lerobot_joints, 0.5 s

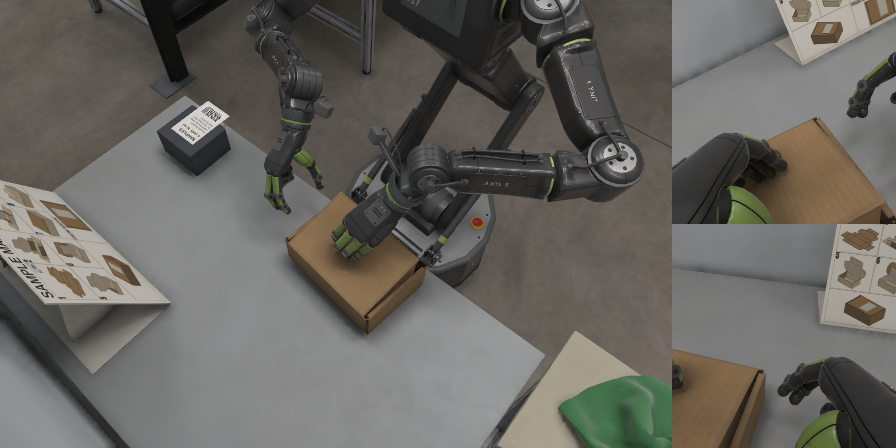R joints 55 18 -63 99 31 -73 86, 527 53 890, 1 49 -87, 99 -12 -6, 71, tips 15 4 125, 24 90 126, 6 90 125, -10 40 66, -21 39 59. L joints 65 57 -69 107 68 -60 52, 503 188 901, -15 -33 -93, -99 8 13, 79, tips 15 0 125, 21 -93 125, 4 -94 125, -12 -96 121, -28 -94 107. Torso joints 394. Base. Camera 904 573 1801, -35 -39 -85, -72 70 -2
{"right_j1.pos": 54.8, "right_j2.pos": 18.1, "right_j3.pos": -63.1, "right_j4.pos": 99.1, "right_j5.pos": 30.6, "right_j6.pos": -73.4, "right_j7.pos": 85.8, "right_grip.pos": 74, "right_thumb_x.pos": 14.7, "right_thumb_y.pos": 4.2, "right_thumb_z.pos": 124.6, "right_index_x.pos": 23.8, "right_index_y.pos": 90.0, "right_index_z.pos": 125.8, "right_middle_x.pos": 6.3, "right_middle_y.pos": 89.8, "right_middle_z.pos": 125.4, "right_ring_x.pos": -10.0, "right_ring_y.pos": 40.2, "right_ring_z.pos": 66.0, "right_little_x.pos": -20.9, "right_little_y.pos": 39.4, "right_little_z.pos": 59.4, "left_j1.pos": 65.0, "left_j2.pos": 57.0, "left_j3.pos": -69.1, "left_j4.pos": 107.0, "left_j5.pos": 67.9, "left_j6.pos": -59.5, "left_j7.pos": 52.4, "left_grip.pos": 82, "left_thumb_x.pos": 15.1, "left_thumb_y.pos": 0.1, "left_thumb_z.pos": 124.6, "left_index_x.pos": 21.1, "left_index_y.pos": -93.0, "left_index_z.pos": 125.5, "left_middle_x.pos": 4.0, "left_middle_y.pos": -94.0, "left_middle_z.pos": 125.3, "left_ring_x.pos": -11.8, "left_ring_y.pos": -96.0, "left_ring_z.pos": 121.1, "left_little_x.pos": -28.0, "left_little_y.pos": -94.1, "left_little_z.pos": 107.0, "t1.pos": 394.5, "forward.pos": 0.0, "left.pos": 0.0, "turn_left.pos": 0.0}

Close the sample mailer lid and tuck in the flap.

{"right_j1.pos": 54.8, "right_j2.pos": 18.1, "right_j3.pos": -63.1, "right_j4.pos": 99.1, "right_j5.pos": 30.6, "right_j6.pos": -73.4, "right_j7.pos": 85.8, "right_grip.pos": 74, "right_thumb_x.pos": 14.5, "right_thumb_y.pos": 4.0, "right_thumb_z.pos": 124.6, "right_index_x.pos": 23.8, "right_index_y.pos": 89.9, "right_index_z.pos": 125.8, "right_middle_x.pos": 6.3, "right_middle_y.pos": 89.3, "right_middle_z.pos": 125.4, "right_ring_x.pos": -10.0, "right_ring_y.pos": 40.2, "right_ring_z.pos": 65.9, "right_little_x.pos": -20.6, "right_little_y.pos": 39.5, "right_little_z.pos": 59.5, "left_j1.pos": 63.8, "left_j2.pos": 57.7, "left_j3.pos": -69.2, "left_j4.pos": 109.3, "left_j5.pos": 62.8, "left_j6.pos": -57.2, "left_j7.pos": 54.6, "left_grip.pos": 83, "left_thumb_x.pos": 15.1, "left_thumb_y.pos": 0.7, "left_thumb_z.pos": 124.6, "left_index_x.pos": 21.1, "left_index_y.pos": -93.4, "left_index_z.pos": 125.4, "left_middle_x.pos": 3.8, "left_middle_y.pos": -93.7, "left_middle_z.pos": 125.3, "left_ring_x.pos": -13.0, "left_ring_y.pos": -94.6, "left_ring_z.pos": 122.0, "left_little_x.pos": -28.0, "left_little_y.pos": -95.2, "left_little_z.pos": 106.5, "t1.pos": 394.4, "forward.pos": 0.1, "left.pos": 0.0, "turn_left.pos": 0.0}
